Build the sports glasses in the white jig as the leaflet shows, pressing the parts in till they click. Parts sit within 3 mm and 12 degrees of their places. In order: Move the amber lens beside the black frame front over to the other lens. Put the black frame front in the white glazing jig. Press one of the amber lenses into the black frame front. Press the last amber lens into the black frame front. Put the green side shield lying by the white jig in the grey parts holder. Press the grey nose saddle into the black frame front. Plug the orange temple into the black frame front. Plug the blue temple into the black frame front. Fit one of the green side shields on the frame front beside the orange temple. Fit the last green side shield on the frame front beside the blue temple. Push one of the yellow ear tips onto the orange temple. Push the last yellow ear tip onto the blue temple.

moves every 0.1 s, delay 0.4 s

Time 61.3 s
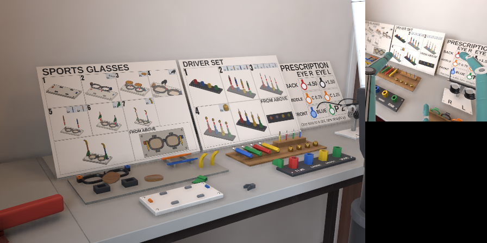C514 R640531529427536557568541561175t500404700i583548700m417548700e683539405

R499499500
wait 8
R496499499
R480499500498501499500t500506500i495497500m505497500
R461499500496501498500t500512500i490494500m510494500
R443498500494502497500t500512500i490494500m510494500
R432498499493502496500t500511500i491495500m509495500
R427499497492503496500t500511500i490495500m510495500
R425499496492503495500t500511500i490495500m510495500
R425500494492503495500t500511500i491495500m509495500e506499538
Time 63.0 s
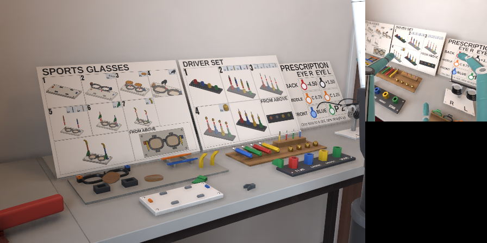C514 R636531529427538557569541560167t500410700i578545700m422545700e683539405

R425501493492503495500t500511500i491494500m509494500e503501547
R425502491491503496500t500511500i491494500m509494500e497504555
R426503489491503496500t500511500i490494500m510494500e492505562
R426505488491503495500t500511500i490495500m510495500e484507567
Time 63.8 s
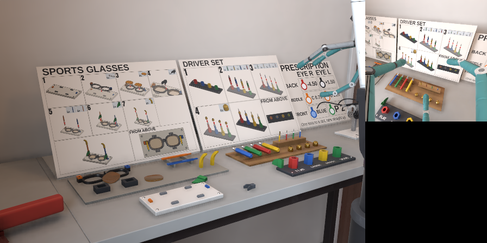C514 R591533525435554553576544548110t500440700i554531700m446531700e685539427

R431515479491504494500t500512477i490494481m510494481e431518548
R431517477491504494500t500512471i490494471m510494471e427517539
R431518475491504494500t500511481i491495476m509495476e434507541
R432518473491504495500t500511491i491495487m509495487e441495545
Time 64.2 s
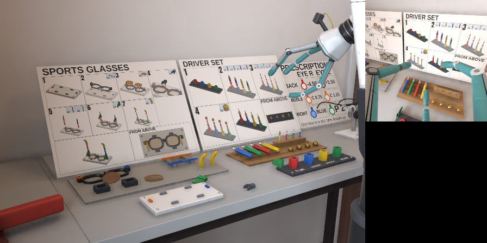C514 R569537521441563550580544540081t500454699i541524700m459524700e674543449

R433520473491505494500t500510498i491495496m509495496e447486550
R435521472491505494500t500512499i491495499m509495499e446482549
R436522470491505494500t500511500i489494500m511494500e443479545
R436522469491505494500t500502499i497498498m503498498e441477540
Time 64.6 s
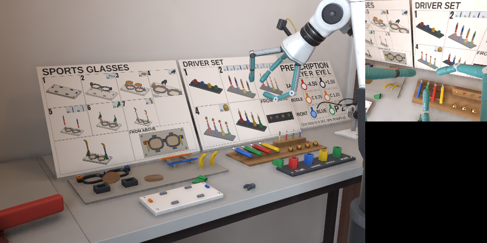C514 R548543514447571547585542532047t500471669i526515672m474515672e652549463

R437522468491505494500t500504498i494496497m506496497e439474535
R437522468491505494500t500502500i497498500m503498500e438472530
R438523467491505494500t500503500i497499500m503499500e436470526
R439524466491505494500t500500502i500500502m500500502e435469520
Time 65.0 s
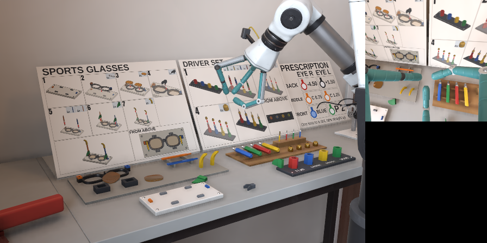C514 R527550506455579542589539523021t500486667i515509668m485509668e633544478

R439525466492505494500t500500501i500500501m500500501e435467516
R440526466492505494500e434465510
R440526466492506494500e433463504
R440527466492506493500e433461498
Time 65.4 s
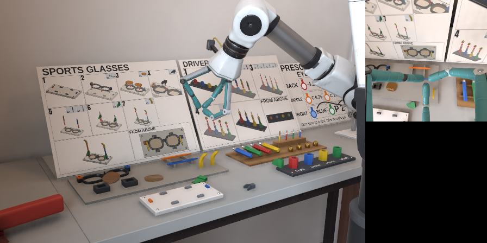C514 R508558495463585537593534514010t500489667i510506667m490506667e612536488

R441528467492506493500e433462491
R441530468492506494500e436472479
R442532469493506494500e439482467
R444534470493505495500e441484461
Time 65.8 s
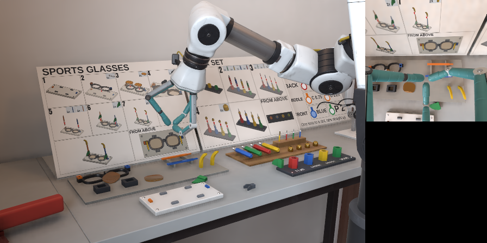C514 R489567484471591531596528505011t500489668i510506668m490506668e590526492

R448536472494504496500e446486457
R459534479496503497500
R472530486
R485520492
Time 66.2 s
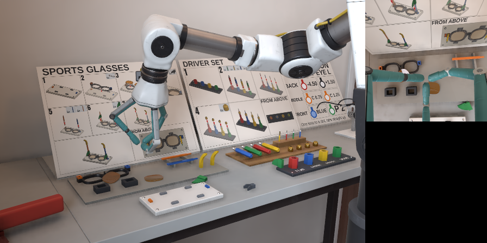C514 R471577474481595525598521496010t500489668i510506668m490506668e569515486

hold
hold
hold
hold
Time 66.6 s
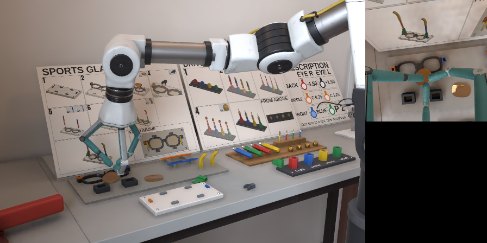C514 R457588466487597521598515491010t500489668i510506668m490506668e554512473

hold
hold
R501498499
hold
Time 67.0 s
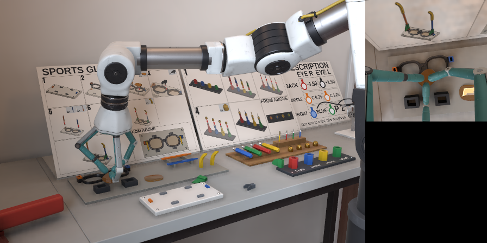C514 R455591465486597521598516491010t500489668i510506668m490506668e552512471

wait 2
R500501499
R501504499500500499500
R501507499
R501507498500500498500
R502506496498500497500
R503503493495500497500
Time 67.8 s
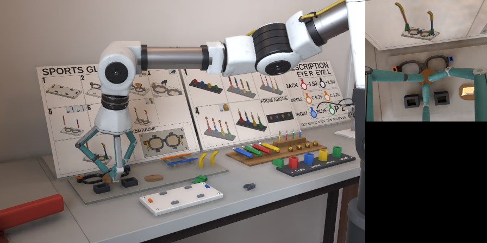C514 R456591465486597521598516491010t500489668i510506668m490506668e553512471

R505502491492500495500
R506502491489500494500
R505503492487500492500
R504502493486500492500t500499500
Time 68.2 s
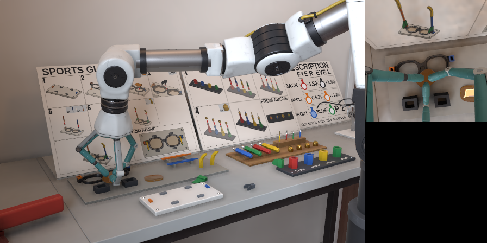C514 R456593465488597520599514491010t500489668i510506668m490506668e552512470

R503499494489500494500
R503495496
R502492497t500499501
R501489499
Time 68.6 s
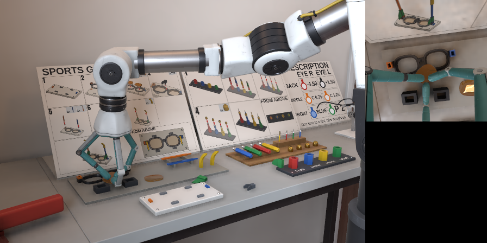C514 R458594462494599510599507490010t500489667i510506668m490506668e550512468

hold
R500494499
hold
hold
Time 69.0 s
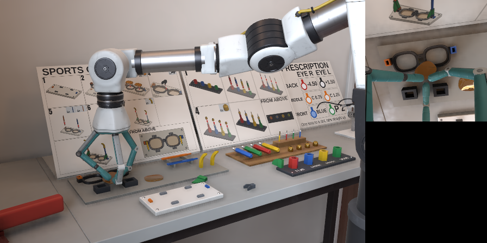C514 R459593460499600501599501490011t500488667i510506668m490506668e548510467

hold
R500496499501489500500t500497500i502501500m498501500
R500493500502477501500t500492500i507504500m493504500
R500491500504467501500t500487500i512507500m488507500
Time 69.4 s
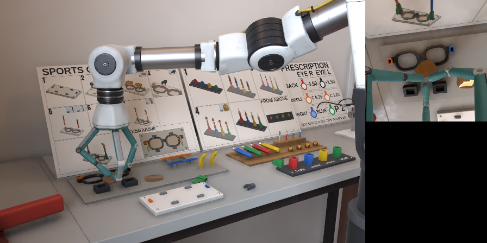C514 R459591460500600500599501490011t500488668i510506668m490506668e549509467

R500490500504463501500t500485500i514508500m486508500
R500490500505461501500t500490500
R500490499505460500500
R500490500505460500500e502497506
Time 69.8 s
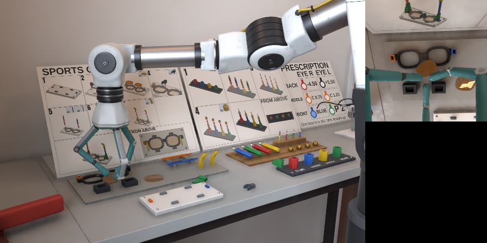C514 R459590460499600501600501503021t500483668i514508668m486508668e549509468

R500490501505460499500
R500491503505461499500
R499493504506461499500
R498497505506461498500
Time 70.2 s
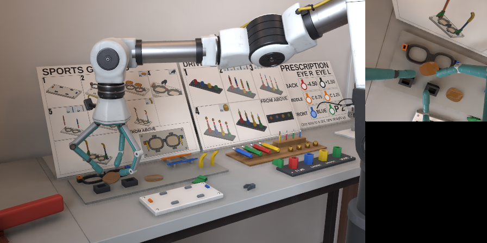C514 R458587461497600506590501544047t500470668i526515668m474515668e549507471

R498501504506460498500
R498504504506460497500
R499507502507461497500
R499507502507461497500
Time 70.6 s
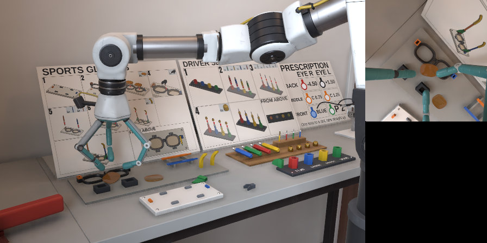C514 R458585462494599510563496577047t500470668i526515668m474515668e550506473

R499508501507462496500
R499509501506468497500
R500511501505476497500
R500509500503485498500
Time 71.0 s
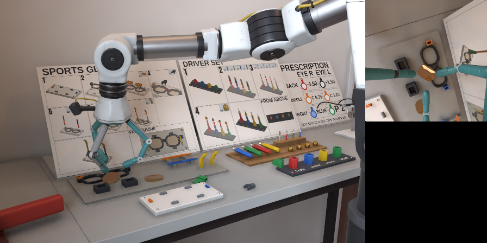C514 R457587464492599514525489596047t500470668i526515668m474515668e550504474

R500505500
hold
hold
hold
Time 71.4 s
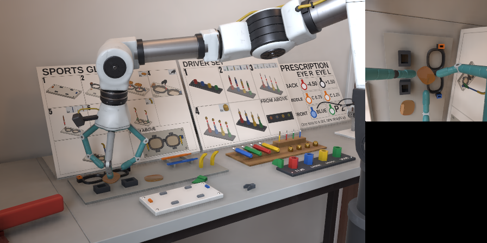C514 R457590465490598517491482598047t500470668i526515668m474515668e550503474

hold
R500506500500499502500
R500512500500499504500t500503500i498499500m502499500e507511502
R501512501t500505500i496498500m504498500e507512501
R501507500t500505500
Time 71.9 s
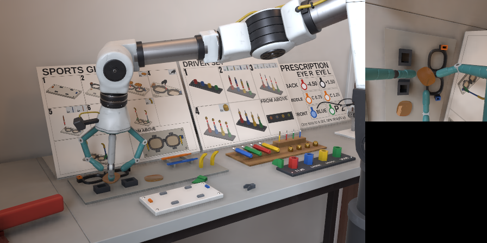C514 R457591465490598517487481597047t500470668i526515668m474515668e550503474

Rt500505500i495497500m505497500
Rt500505500i496497500m504497500
Rt500505500i496497500m500500499
Rt500505500i500500499m499500500
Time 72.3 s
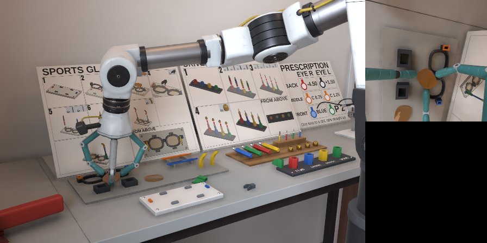C514 R456594465487598517486481597041t500474668i524514668m476514668e551506474

R500500500t500501499i497498498m503498498
Rt500503498i495496497m507496498
R500498500t500503497i493495497m508495497
Rm508496497
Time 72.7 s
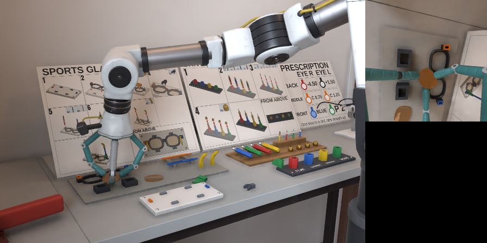C514 R456594465486598517486481597035t500478668i521513668m478513668e552507474

R500497498i492497497m507497497
R500496499t500505498
R500494499
R500492499
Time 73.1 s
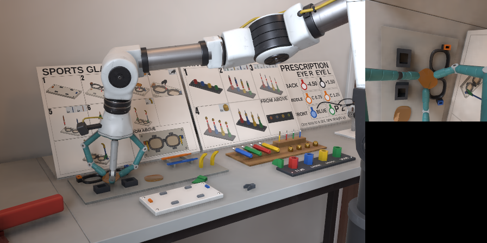C514 R456594465487598517486481597035t500478667i522512667m478512668e552507474

R500489499
R500487498
R501489499
R501493499
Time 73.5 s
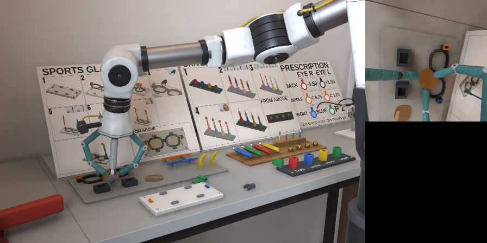C514 R456593465486598517486481597035t500478667i522512668m478512668e552506475

hold
hold
hold
R507499504498510500500
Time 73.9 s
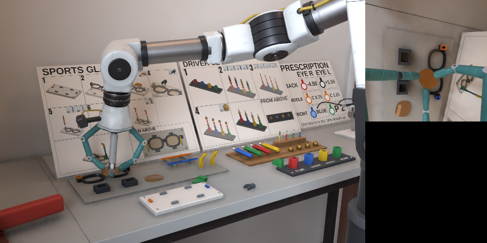C514 R456590465486598517486481597035t500478667i522512668m478512668e552505476

R514500510495521501500
R521501515492531502500
R524502518491536502500
R526503518490538501500
R526503518491539500500
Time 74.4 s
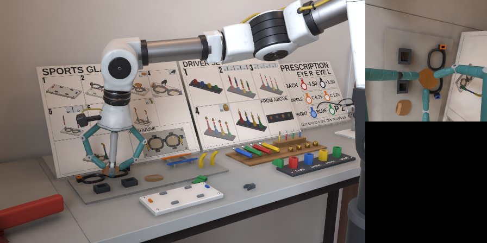C514 R457589465487598517488481597035t500478667i522512668m478512668e552505476

R526503519491539499500
R526503518492539499500e520513511
R526503518492539498500e520513510
R525504518493538498500e519513508
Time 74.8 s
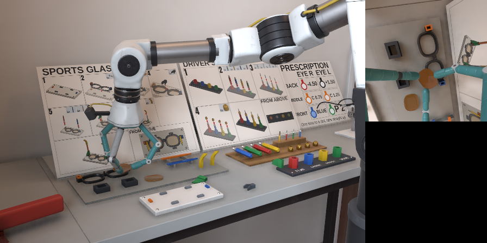C514 R464590470490599512523490597035t500478667i522512668m478512668e558507481

R520508515495532498500t500504498i492497497m508498497
R515512510497523498500
R508510505498513499500
R504506501499506499500
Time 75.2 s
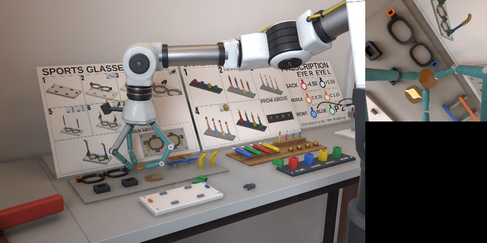C514 R472591476495600506561499579035t500478667i522512668m478512668e564511485

hold
R500500499
hold
hold
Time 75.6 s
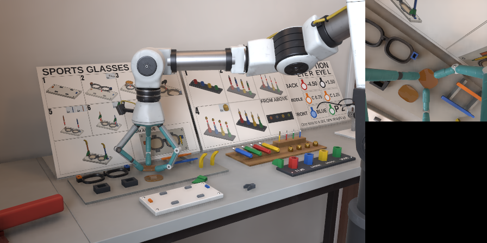C514 R478594480498600502582501558035t500479667i522512668m478513668e568514487

hold
hold
hold
hold
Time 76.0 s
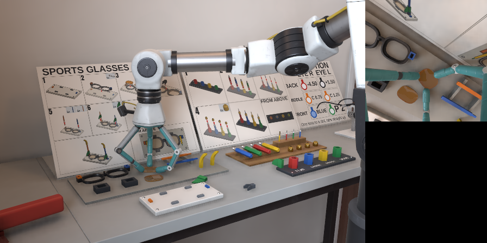C514 R478595480498600501583501556035t500479667i522512668m478513668e568514486

Rt500503499i491498496
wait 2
Rt500502500i495499499m504499499
Rt500500499i500500501m501500500
Rt500499500i501500500m499501500
Rt500498500i502501500m498501500
Rt500497500i503501500m497502500
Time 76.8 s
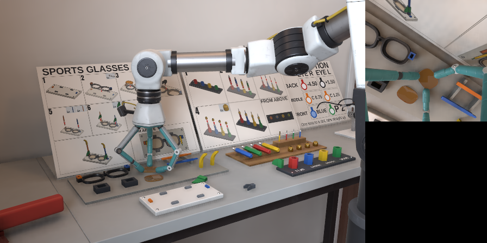C514 R478595480498600501583501556035t500479667i522513668m478513668e568514486

Rt500496500i503502500m497502500
Rt500493501i503502500m497501500
hold
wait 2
R499496498
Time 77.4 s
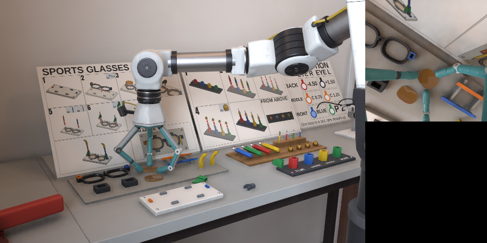C514 R478595480498600501583501556042t500475667i525514668m475515668e568514486

R499491498
R500488499
hold
hold
hold
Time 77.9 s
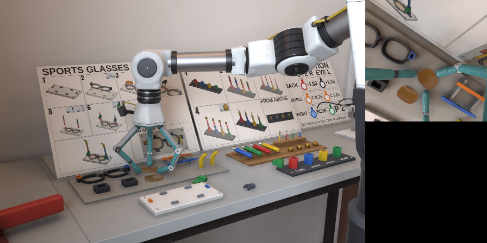C514 R478595480498600501583501556047t500470668i526515668m474515668e568514486

hold
hold
hold
R495497498500513501500t500506500i495497500m505497500
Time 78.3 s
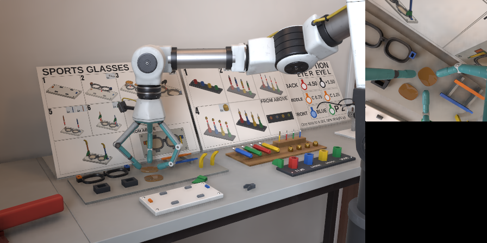C514 R478592480498600501583501556047t500470668i526515668m474515668e569513487

R491496498500526501500t500510500i490495500m509495500
R487495498500537501500t500502499i497499499m503499499
R486495499500542500500t500501500i499499500m501500500
R486494499500543501500t500503500i497498500m503499500
R486494499500544501500t500505499i495497498m504497499
R486494499501544501500t500501500i498499500m501499500
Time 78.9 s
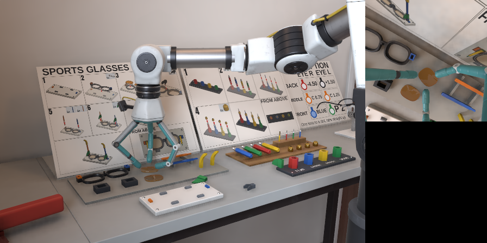C514 R477592480498600501588501547037t500476668i522513668m478512668e568513487

R486494498500544501500t500501500i499499500m501499500e486500486
R486495499500544501500t500503499i497498499m503498499
R486495498500544501500t500501500i499499500m501500500
R486495499500544501500
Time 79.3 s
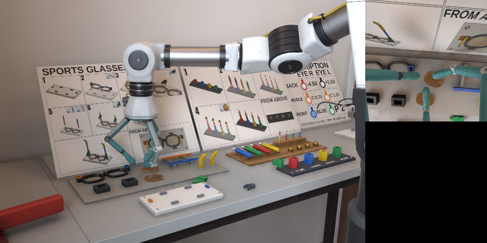C514 R473590480498600502600502504028t500480667i518510668m482511667e564513484

R485496498501543502500t500499501m499501501
R487500499501537502500
R489504498500529501500
R494505499500519501500
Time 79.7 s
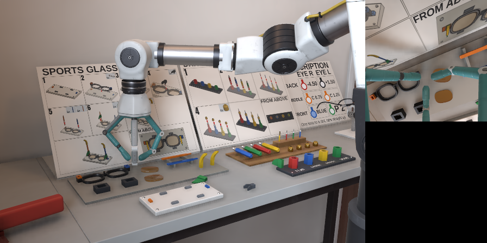C514 R468589480498600502590503457023t500482666i515509666m484509666e560512479

hold
R499501499
hold
hold
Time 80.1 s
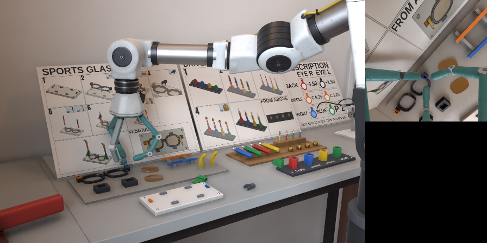C514 R464589480498600503564504424026t500481667i516509667m483510667e556511476

R500499499
R500500499
R500506499
R501513499500499499500t500502500i498499500m502498500e496497498
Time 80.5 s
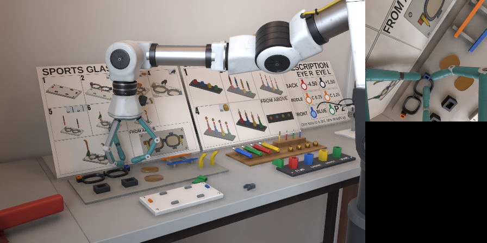C514 R463590480497600503557504418026t500481667i516509667m483510667e555511475

R501513499t500505500i496498500m504497500
hold
R500503500500500500500t500505500i496498500m504498500
Rt500505500i496498500m504498500
Rt500505500i496498500m504498500
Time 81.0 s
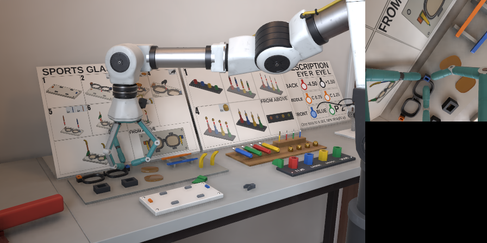C514 R463592480498600503558504419024t500482667i516509667m484509667e555511475

Rt500505500i496498500m504498500
Rt500501500i499500500m501500500
Rt500502498i496498498m504498498
Rt500504496i493496495m507496495
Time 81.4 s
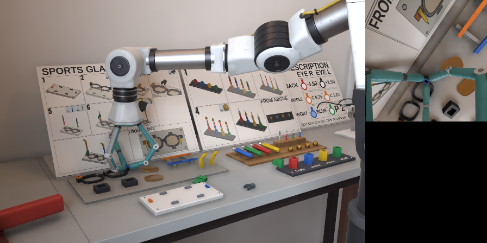C514 R463594481498600504558504419012t500489667i511506667m489506667e554511475

R501498499t500505496i492496495m508496495
R500493499
R500487499t500504498
R500482499t500503499
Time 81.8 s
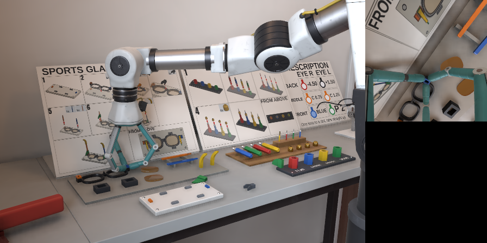C514 R463594481498600503558504419010t500490668i510506668m489506668e554511475

R500481499i491497495
R500485499
Ri491498495m509498496
hold
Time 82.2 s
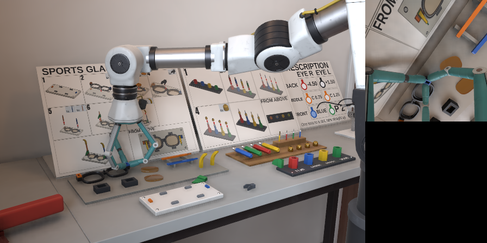C514 R463592480498600503558504419008t500492665i510505667m489505667e554511475

Rt500501500
hold
Ri490498495
R502498497
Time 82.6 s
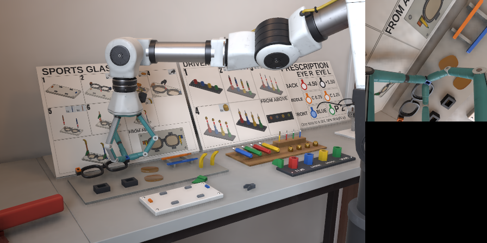C514 R463588481498600503558504419007t500493665i510504667m489505667e555509477

R512493492499500499500
R524489485497501499500
R539487476495501498500t500501500
R551489470493502498500i490499494
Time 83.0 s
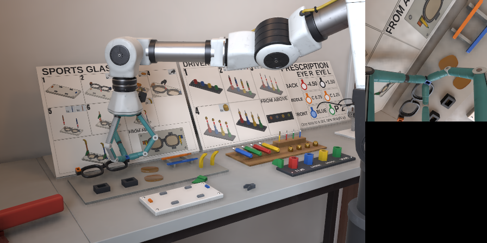C514 R463588481498600503558504419007t500493666i510504667m489505667e555509477

R559493465492502497500m510499495
R562496462491502497500
R563498461491501496500
R563500461491501496500t500500501e545521513
